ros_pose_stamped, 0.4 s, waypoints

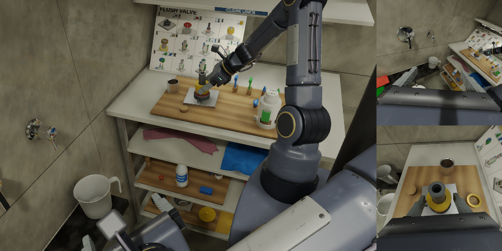R 440 -483 73, 70 9 -71, 13 -99 0, 70. L 310 285 295, 68 -59 -44, -59 -79 17, 110. Base. Camera 116 498 707, 29 -72 -63, -93 -36 -1
right_pose: {position: {x: 0.4401, y: -0.4830, z: 0.0726}, orientation: {x: -0.922, y: -0.062, z: -0.381, w: 0.025}}
right_gripper: {position: 0.0702}
left_pose: {position: {x: 0.3095, y: 0.2846, z: 0.2946}, orientation: {x: 0.818, y: -0.223, z: 0.477, w: 0.231}}
left_gripper: {position: 0.1100}
base: {forward: 0.0000, left: 0.0000, turn_left: 0.000}

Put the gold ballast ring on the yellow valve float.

right_pose: {position: {x: 0.4409, y: -0.4837, z: 0.0951}, orientation: {x: -0.922, y: -0.062, z: -0.382, w: 0.025}}
left_pose: {position: {x: 0.3095, y: 0.2844, z: 0.2945}, orientation: {x: 0.818, y: -0.223, z: 0.477, w: 0.232}}
base: {forward: 0.0000, left: 0.0000, turn_left: 0.001}
